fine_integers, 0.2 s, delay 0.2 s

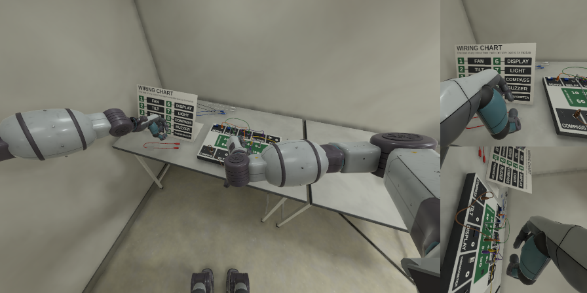R 574 -125 196, 49 -64 -58, 84 53 13, 6, tips 24 39 133, 26 77 135, 9 54 93. L 684 286 172, 3 -46 -89, -100 -9 1, 9, tips 24 -37 133, 26 -79 135, 9 -55 92. Base. Head 0 51. Camera 133 1 740, 63 0 -78, 0 -100 0
57421,-12451,19634,11380,19149,-4243,619,2420,3906,13324,2632,7717,13543,882,5414,9264,68362,28629,17185,20448,-18717,4846,946,2390,-3689,13344,2634,-7900,13525,860,-5451,9247,0,0,0,2,8879

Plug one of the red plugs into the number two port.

57411,-12553,19601,11384,19148,-4246,636,2411,3913,13323,2633,7704,13545,882,5399,9247,70444,32059,13658,19050,-18571,5839,937,2395,-3681,13336,2634,-7855,13520,859,-5452,9258,-3,-6,-1,-14,8850
